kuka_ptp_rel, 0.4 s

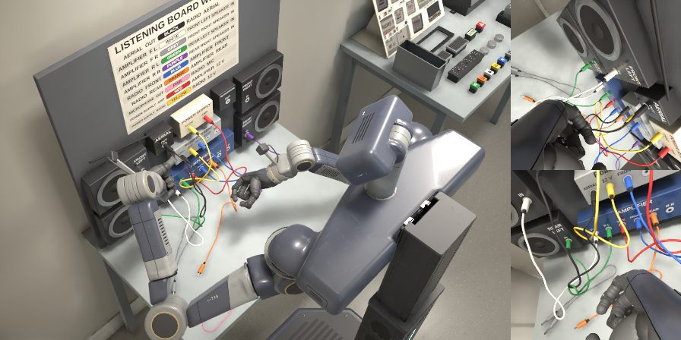R joints 24 31 -65 119 31 -83 100, 392 79 232, -12 84 -53, 87 -17 -47, 13, tips 17 28 106, 17 67 108, 6 44 74, -10 40 66, -22 39 60. L joints 59 75 -49 93 96 -93 124, 512 197 407, 22 -95 -23, -28 -29 92, 12, tips 18 -28 106, 18 -67 108, 7 -44 74, -10 -40 66, -21 -39 59. Torso joints 571. Base. Camera -272 718 1571, 42 -45 -79, -71 -70 2

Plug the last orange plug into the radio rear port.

R: PTP_REL {A1 -12.22, A2 4.69, A3 -6.99, A4 -5.80, A5 -8.44, A6 6.03, A7 -1.09}
L: PTP_REL {A1 -0.01, A2 0.08, A3 0.05, A4 0.01, A5 0.05, A6 -0.03, A7 0.07}
L: GRIP(12.1)
